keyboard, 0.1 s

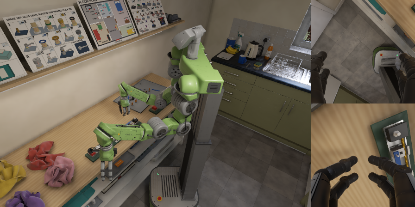R -204 1115 1330, -1 100 -1, 54 0 -84, 18, tips 18 -17 147, 18 17 146, -18 18 147, -18 -18 147. L -197 921 662, 0 100 0, -4 0 100, 126, tips 18 74 147, 18 -74 147, -18 -74 147, -18 74 147. Base. Camera 2068, 3 60 80, 100 -5 0

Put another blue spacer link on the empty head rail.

R> d7 f1 w26 e2
